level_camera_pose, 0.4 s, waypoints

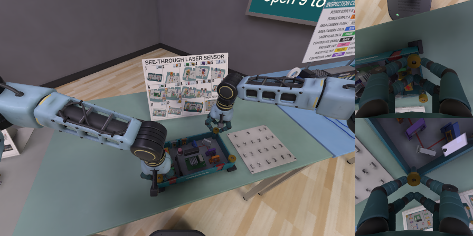R 174 478 393, 2 100 8, -96 0 28, 21, tips 18 -19 130, 19 19 130, -19 6 126, -19 -5 127. L -62 477 189, -1 100 8, -100 0 -5, 21, tips 19 19 130, 19 -18 131, -19 -7 127, -19 5 126. Base. Head 0 47. Camera 550, 0 73 68, 100 0 0
R543619348502600508404500528021t500500500i500500500m500500500r500500500 L485619297499600508400500495021t500500500i500500500m500500500r500500500 B500500500 E500500

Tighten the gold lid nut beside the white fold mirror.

R546619344508600502482500598006t500515495i500478491m500492496r500508496 L489619295508600504452500588007t500486495i500523491m500507496r500493496
